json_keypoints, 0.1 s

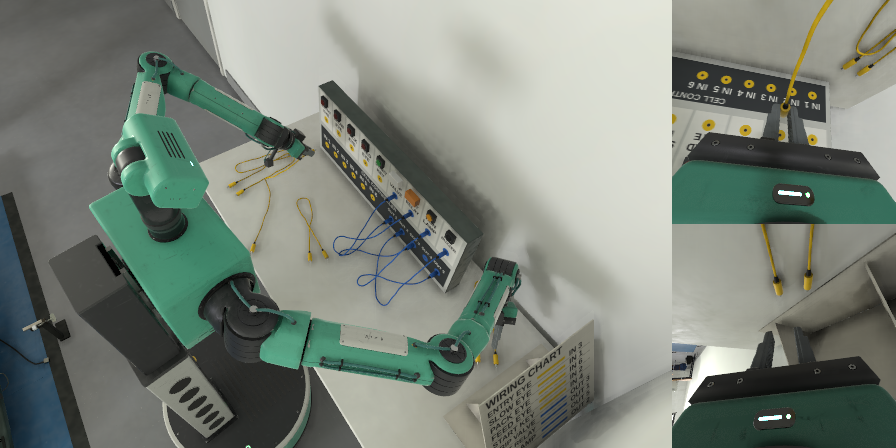R 584 -554 906, -47 -43 -77, 67 -74 0, 30. L 614 269 977, 64 -7 -77, 11 99 0, 12. Base. Camera -26 -627 2127, 37 43 -82, 77 -64 0
{"right": {"points": [640.8, -502.2, 998.4, 567.0, -535.3, 906.2, 600.6, -572.2, 906.1]}, "left": {"points": [537.4, 277.6, 1069.0, 615.6, 284.7, 976.8, 611.8, 252.7, 976.8]}, "base": [0.0, 0.0, 0.000]}

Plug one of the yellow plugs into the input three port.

{"right": {"points": [640.8, -502.0, 998.8, 567.0, -535.0, 906.6, 600.6, -571.8, 906.4]}, "left": {"points": [553.2, 268.1, 1036.2, 630.5, 268.0, 943.9, 628.0, 248.1, 944.0]}}
